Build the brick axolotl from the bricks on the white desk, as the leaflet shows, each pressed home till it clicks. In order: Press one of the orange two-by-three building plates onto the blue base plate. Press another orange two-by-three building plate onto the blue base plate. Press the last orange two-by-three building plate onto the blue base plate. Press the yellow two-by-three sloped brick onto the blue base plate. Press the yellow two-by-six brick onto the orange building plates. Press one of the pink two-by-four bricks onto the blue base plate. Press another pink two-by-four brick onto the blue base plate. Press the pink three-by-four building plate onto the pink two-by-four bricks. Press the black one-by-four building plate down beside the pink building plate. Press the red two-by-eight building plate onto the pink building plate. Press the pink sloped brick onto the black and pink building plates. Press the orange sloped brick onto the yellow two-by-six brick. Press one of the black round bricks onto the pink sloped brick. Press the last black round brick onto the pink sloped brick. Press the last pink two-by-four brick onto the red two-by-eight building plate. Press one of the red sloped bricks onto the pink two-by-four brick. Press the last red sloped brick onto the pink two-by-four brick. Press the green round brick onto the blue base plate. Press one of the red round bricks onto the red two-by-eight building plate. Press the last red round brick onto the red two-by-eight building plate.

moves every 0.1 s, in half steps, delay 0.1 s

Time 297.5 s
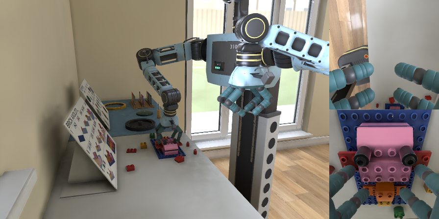C516 R506610523493597524403499475083t518452631i519551631m481538631r481462631e480520572 L557546404500600499403500474022t519519609i519481609m481481609r481519609e628517409

Rt500502500i500495500m500508500
hold
R500492502r500498500
R500480502
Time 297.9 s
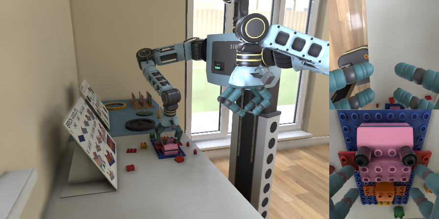C516 R506610523493597524403499475077t518453631i519547631m481545631r481455631e480520572 L557546404500600499403500474022t519519609i519481609m481481609r481519609e628517409

R500470502
R500464504
R500468502502500500500t500511500i500489500m500488500r500512500
R500478500506500499500
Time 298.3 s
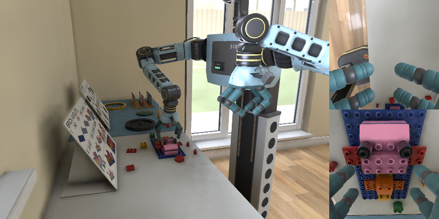C516 R506605523493597524403499475073t518456631i519545631m481544631r481456631e479518573 L557546404500600499403500474022t519519609i519481609m481481609r481519609e628517409

R500490498t500511500i500489500m500489500r500512500
R500500498t500512500i500489500m500488500r500512500
R500504500t500512500i500488500m500488500r500512500
R500506502t500512500i500488500m500488500r500512500
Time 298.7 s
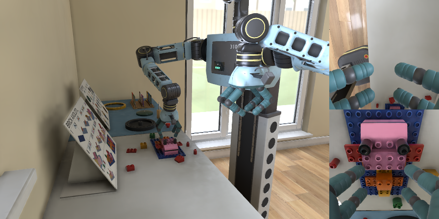C516 R506604523493596526403500475043t518472631i519531631m481529631r481471631e479518572 L557546404500600499403500474022t519519609i519481609m481481609r481519609e628517409

R500508504t500512500i500487500m500487500r500513500
R502512502t500506500i500489500m500494500r500506500
R502514502t500505500i500494500m500494500r500506500
R502516502t500503499i500497499m500496499r500504499
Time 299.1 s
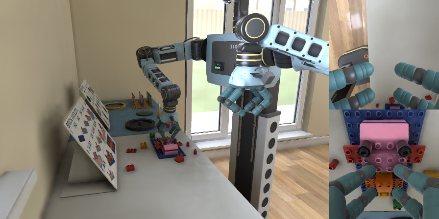C516 R506605523493596526403500475019t518483631i519518631m481519631r481481631e479518571 L557546404500600499403500474022t519519609i519481609m481481609r481519609e628517409

R500516504t500508497i500490496m500488496r500512496
R501518506t500512495i500483493m500481492r500518492
R499522506t500510497i500485495m500485494r500515494
R499524506502500500500t500505499i500491497m500493497r500506497
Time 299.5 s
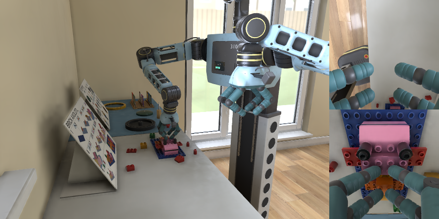C516 R506606523493596526403500475008t518488629i519513629m481506627r481494627e479519572 L557546404500600499403500474022t519519609i519481609m481481609r481519609e628517409

R499530506t501503500i500494499m500500501r500500501
R499530506t501501500i500497499m500502501r500498501
R499532506t501499501i500499501m500504502r500496502
Ri500500502m500505502r500495502
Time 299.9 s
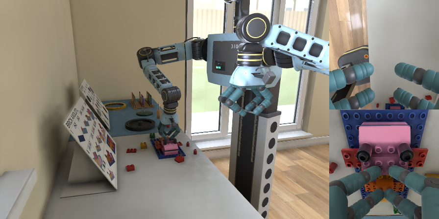C516 R506607523493597525403500475008t518489628i519514628m481508628r481492628e480519572 L557546404500600499403499474022t519519609i519481609m481481609r481519609e628517409

R496520504i500498501m500502501r500498501
R498500502t501502501i500494500m500497499r500503499
R498486500i500493499m500494497r500506497
R500480500r500505498
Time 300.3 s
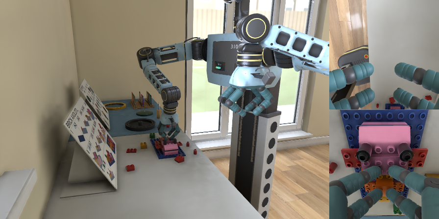C516 R506607523494597525403500475008t518488629i519513629m481508629r481492628e479519572 L557547404500600499403500474022t519519609i519481609m481481609r481519609e628517409

R502478500t500502500i500497499m500500499r500501500
R504478502t500495502i500506503m500509503r500491503
R502480502t500483502i500518503m500520503r500481503
R502482500t500473502i500529503m500530503r500470503
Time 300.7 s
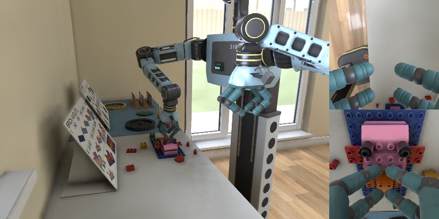C516 R506603522493596526403500475014t519484631i519515630m481514630r481486630e479518572 L557546404500600499403500474022t519519609i519481609m481481609r481519609e628517409

R502486498t500470500i500531501m500532501r500468501
Ri500523500
hold
hold
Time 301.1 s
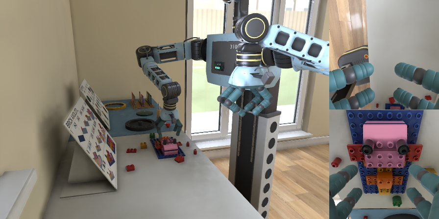C516 R506602522493596527403500475072t519455631i519544631m481544631r481456631e479517571 L557546404500600499403500474022t519519609i519481609m481481609r481519609e628517409

hold
hold
R500470502
R502446502
R502446502
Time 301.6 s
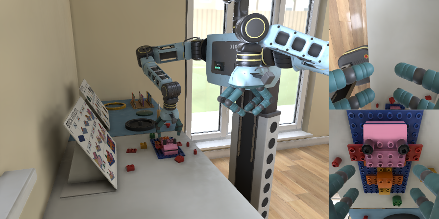C516 R506599522493596527403500475075t519454631i519546631m481546631r481454631e479515572 L557546404500600499403500474022t519519609i519481609m481481609r481519609e628517409

hold
hold
hold
hold
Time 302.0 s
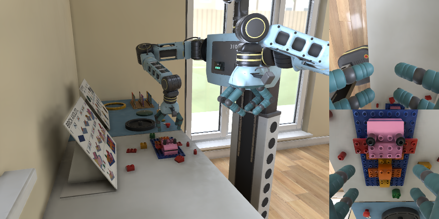C516 R506594522493596527403500475075t519454631i519546631m481546631r481454631e479514573 L557546404500600499403500474022t519519609i519481609m481481609r481519609e628517409

hold
Rt500499500i500501500m500501500r500499500
Rt500494501i500506501m500506501r500494501
Rt500487501i500513501m500513501r500487501
Rt500486501i500518500m500517500r500482500
Rt500486499i500515499m500515499r500485499
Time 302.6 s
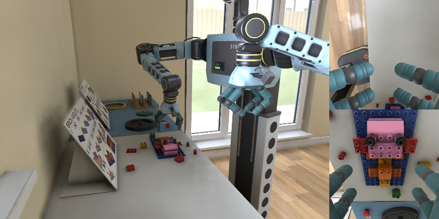C516 R506594522493596527403500475093t519445632i519554632m481554632r481446632e479514573 L557546404500600499403500474022t519519609i519481609m481481609r481519609e628517409

Rm500509499
hold
hold
hold
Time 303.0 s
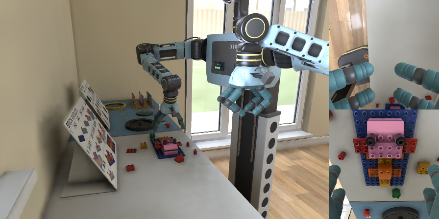C516 R506594522493596527403500475112t519434631i519566631m481566631r481434631e479514573 L557546404500600499403500474022t519519609i519481609m481481609r481519609e628517409

R504480498500502500500t500512500i500487500m500487500r500513500
R507464491498508500500
R520474478496528500500t500511500i500488500m500488500r500512500e498486484
R530498462492550499500t500511500i500489500m500489500r500511500e501504472
R537522454490568499500t500512497i500489497m500488496r500511497
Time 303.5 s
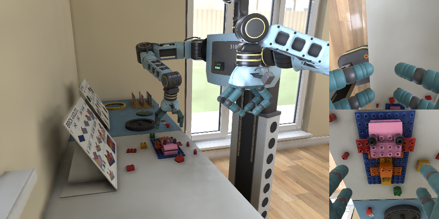C516 R508590520495596526401500484090t519447631i519553631m481553631r481447631e479512571 L557546404500600499403500474022t519519609i519481609m481481609r481519609e628517409

R539534449488580499500t500511493i500489493m500488493r500511493
R539538451488586501500t500515485i500487487m500486486r500513487
R537538454486590504500t500515483i500484483m500484483r500516483
R537538454487590506500t500512487i500486486m500487486r500514486
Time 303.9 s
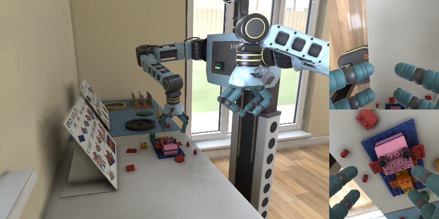C516 R514595511506598520404500528057t519464621i519538623m481537622r481462623e480518566 L557546404500600499403500474022t519519609i519481609m481481609r481519609e628517409

R539538453487590508500t500509491i500490489m500491490r500510489
R539542455489584507500t500507496i500492494m500492495r500508494
R538546460491574507500t500503499
R529550469493552505500t500502499i500498498m500498498r500502498
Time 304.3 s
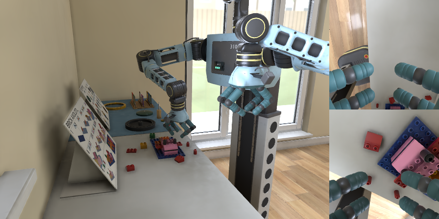C516 R520602504509599510429499571032t519477610i519525610m481524610r481475610e481524561 L557546404500600499403500474022t519519609i519481609m481481609r481519609e628517409

R518548480494530503500t500501499i500498498m500498498r500500499
R511534491496514502500i500499499m500499499r500501499
R504518498i500499500
hold
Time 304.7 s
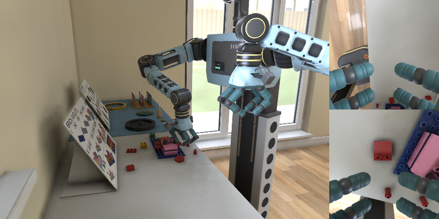C516 R523609500509599506443500582029t519478609i519523609m481522609r481477609e483529559 L557546404500600499403500474022t519519609i519481609m481481609r481519609e628517409

Rr500501500
hold
hold
R502514502
R504528504
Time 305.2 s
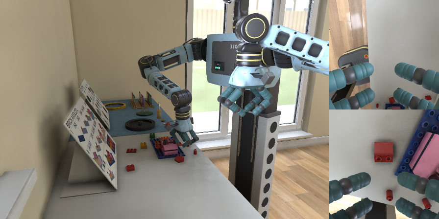C516 R523610500508599506444500583028t519478609i519522609m481522609r481478609e483529558 L557546404500600499403500474022t519519609i519481609m481481609r481519609e628517409

R504542504
R502548502
R500546502
R500540502
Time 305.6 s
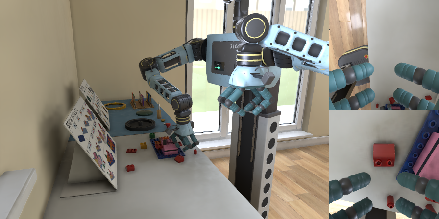C516 R524617500508599506444500583028t519478609i519522609m481522609r481478609e485533557 L557546404500600499403500474022t519519609i519481609m481481609r481519609e628517409

R500530502
R500520502t500506500i500494500m500494500r500506500
R500512504t500504500i500497500m500497500r500503500
Rt500503499i500495498m500495498r500505498
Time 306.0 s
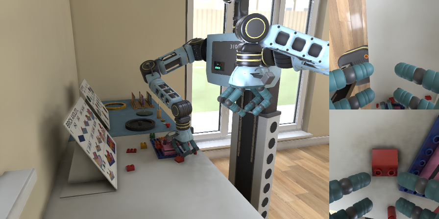C516 R524622500508599506444500583023t519481609i519520609m481520609r481480609e486535557 L557546404500600499403500474022t519519609i519481609m481481609r481519609e628517409

R500504504t500505500i500495500m500495500r500505500
R500504502
Rt500504501i500496501m500496501r500504501
Rt500499501i500501501m500496501r500504501
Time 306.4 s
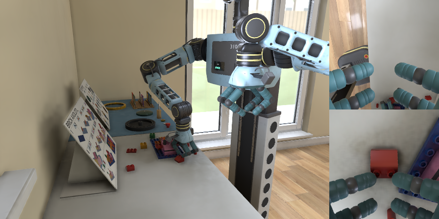C516 R524622500508599506444500583015t519485609i519516609m481515608r481485608e486535557 L557546404500600499403500474022t519519609i519481609m481481609r481519609e628517409

R500498504t500503498i500496498m500497498r500503498
R500494504t500504498i500493497m500496497r500504497
R500486504i500494498m500498498r500502498
R500478502i500494497m500498499r500502499
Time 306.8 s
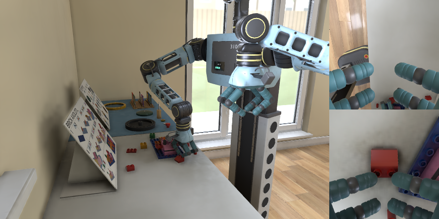C516 R524622500508599506444500583014t519485609i519516609m481511607r481489607e486535557 L557546404500600499403500474022t519519609i519481609m481481609r481519609e628517409

R500472502t500505498i500493496m500498499r500502499
R500468502t500504498
R500468502
R500470502
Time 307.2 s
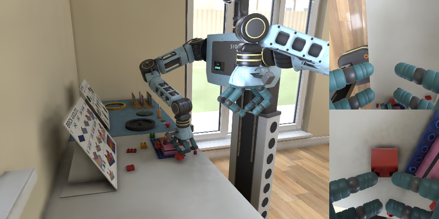C516 R524617500508600506444500583014t519486609i519516610m481509606r481491606e485533558 L557546404500600499403500474022t519519609i519481609m481481609r481519609e628517409

R500480502e494482499
Re498490496
hold
hold
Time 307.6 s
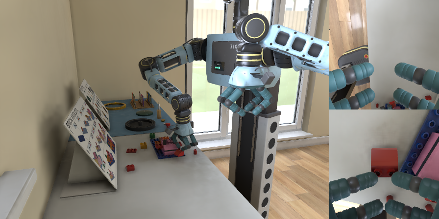C516 R524614500508600506444500583014t519486609i519516610m481509606r481491606e484531558 L557546404500600499403500474022t519519609i519481609m481481609r481519609e628516409

hold
R500490502
R500478504500502498500
R499462508500506498500
R498448514500510500500
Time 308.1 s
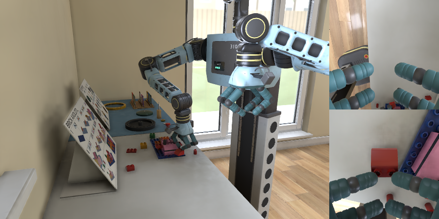C516 R524612500509599506444500583014t519486609i519516610m481509606r481491606e483529559 L557546404500600499403500474022t519519609i519481609m481481609r481519609e628516409

R493436525500516500500
R486430540500522500500t500505497i500492495m500499500r500501500
R478434557500526500500t500506496i500491494m500498499r500502499
R474446573502530500500i500489493m500497498r500503498
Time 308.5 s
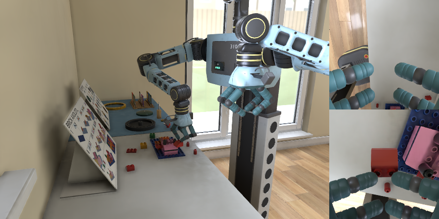C516 R522602504509599504452501588014t519486609i519516610m481508606r481491606e481524567 L557546404500600500403500474022t519519609i519481609m481481609r481519609e628516409

R473460586502530500500t500507495i500488492m500497498r500503498
R476474589502528500500i500487491m500496497r500504497
R481494581502522500500t500508495
R487514566502516500500
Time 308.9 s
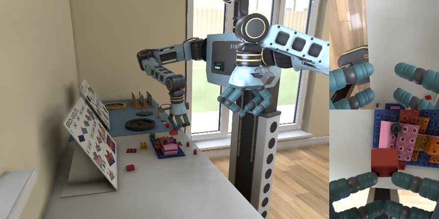C516 R518595517510599502468501595014t519486609i519516610m481506604r481493605e480520584 L557546404500600499403500474022t519519609i519481609m481481609r481519609e628516409

R493532543
R497542525t500507495i500488492m500499499r500501499
R499544510t500505497i500492494m500502501r500498501
R501538506t500504498i500493496m500503502r500497502e500510496
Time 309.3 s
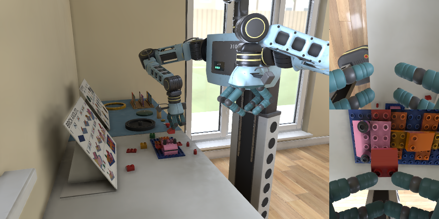C516 R516600524510599503473500596014t519486609i519516610m481506604r481493605e482522589 L557546404500600499403500474022t519519609i519481609m481481609r481519609e628517409

R500528504e499506494
R500518502e498502498
R500510502e500504498
Re500502498
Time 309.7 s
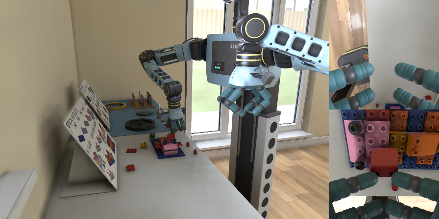C516 R516605525510599503473500596014t519486609i519516610m481509606r481491606e482523588 L557546404500600499403500474022t519519609i519481609m481481609r481519609e628516409

hold
hold
R504500498500504498500
R505500493500506496500
R505498489501506494500
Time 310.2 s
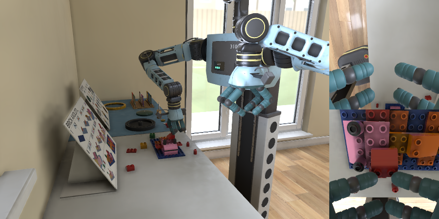C516 R516605524511599503474500596014t519486609i519516610m481509606r481491606e482524587 L557546404500600499403500474022t519519609i519481609m481481609r481519609e628517409

R505498487501506494500
R503500492
R504504496
R502506498
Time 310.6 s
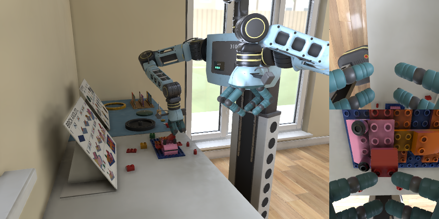C516 R517606522514599503476500597014t519486609i519516610m481509606r481491606e482524586 L557546404500600499403500474022t519519609i519481609m481481609r481519609e628517409

R502504498
R502502496
R504500496i500492495m500499500r500501500
R504500498i500493495
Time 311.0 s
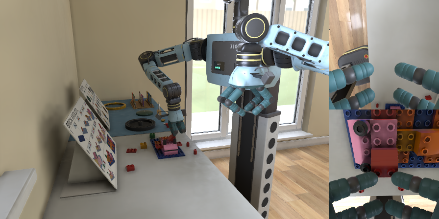C516 R517606522514599503477500597014t519486609i519516610m481509606r481491606e482525585 L557546404500600499403500474022t519519609i519481609m481481609r481519609e628517409

R506500499
R504504504m500501500
R502506504
R500502504
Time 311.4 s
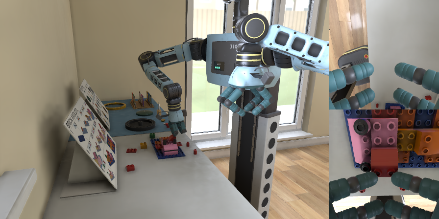C516 R518606521514599503477500597014t519485610i519516609m481508606r481492606e482525584 L557546404500600499403500474022t519519609i519481609m481481609r481519609e628516409

R498496504t500505497i500492495m500499499r500500499
Rt500506496i500491494m500498498r500501498
Rt500505496i500492495m500499499r500500499
Rt500504497i500493496m500500501r500499501
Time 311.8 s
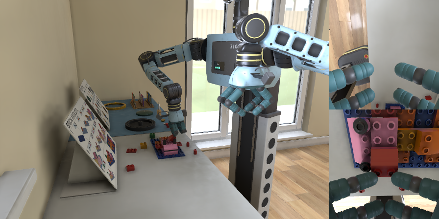C516 R517606522514599503477500597014t519485610i519516609m481508605r481492605e482525585 L557546404500600499403500474022t519519609i519481609m481481609r481519609e628517409

Rm500501501
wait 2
Rt500502499i500496498
Rt500501500i500500499
Rt500498500i500502500m500502500r500498500
Rt500495500i500505500m500504500r500496500
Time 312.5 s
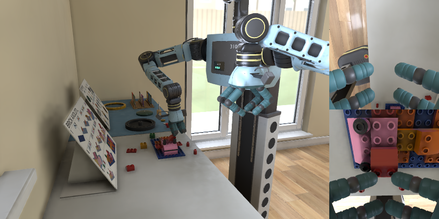C516 R517606522514599503477500597014t519485610i519516609m481509606r481491606e482525585 L557546404500600499403500474022t519519609i519481609m481481609r481519609e628517409

Rm500508501r500492501
Ri500502500m500508502r500492502
Rm500507502
Rm500504502r500496502
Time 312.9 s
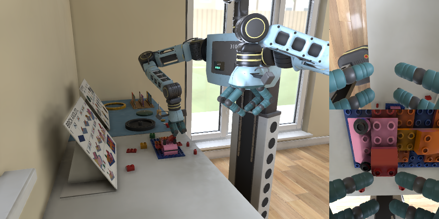C516 R517606522514599503477500597023t519480610i519520609m481516607r481484607e482525585 L557546404500600499403500474022t519519609i519481609m481481609r481519609e628517409

R502498502t500500499
R502494502
R494492501498500502500t500502499i500498499m500499500r500501500
R484492498497500506500t500504498i500494497m500495498r500505498
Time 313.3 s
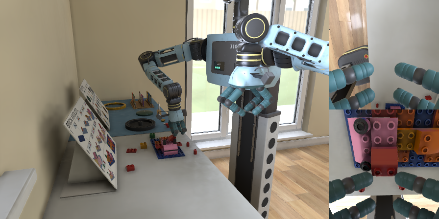C516 R517606522514599503477500597023t519480609i519519609m481519609r481481609e482524585 L557546404500600499403500474022t519519609i519481609m481481609r481519609e628517409

R477500497497500508500t500501499i500498499m500498499r500502499
R484512498t500503498i500494497m500494497r500506497
R492520501t500500501i500499500m500499500r500501500
R500522502t500503499i500495498m500495498r500505498
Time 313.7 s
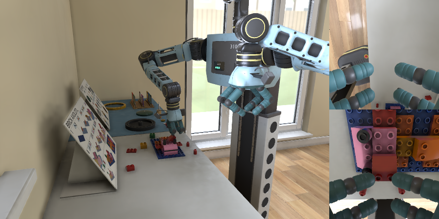C516 R514606521510599502477501597015t519484607i519515607m481514607r481486607e482524585 L557546404500600499403500474022t519519609i519481609m481481609r481519609e628517409

R502520502t500501502i500501502m500501502r500499502
R502520502t500501500i500498500m500498500r500502500
R502522502t500502499i500496499m500496498r500504498
R502526502t500502500i500497500m500496498r500504498
